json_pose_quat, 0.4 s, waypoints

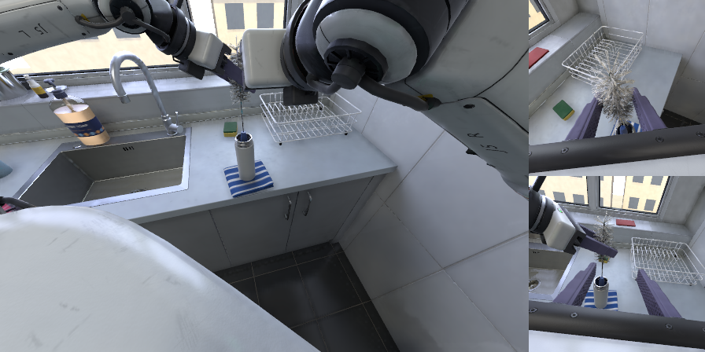R 450 213 385, 65 63 -43, 69 -72 -3, 76. L 530 337 340, 78 -14 -61, -18 -98 -1, 53. Camera 139 41 500, 60 36 -72, 51 -86 0
{"right": {"position": [0.450, 0.213, 0.385], "rotation": [0.208, -0.789, -0.307, -0.490], "gripper": 0.076}, "left": {"position": [0.530, 0.337, 0.340], "rotation": [0.038, 0.894, -0.084, 0.439], "gripper": 0.053}}

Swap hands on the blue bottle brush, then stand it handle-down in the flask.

{"right": {"position": [0.449, 0.213, 0.386], "rotation": [0.211, -0.791, -0.304, -0.488]}, "left": {"position": [0.540, 0.336, 0.282], "rotation": [0.037, 0.905, -0.084, 0.415], "gripper": 0.013}}
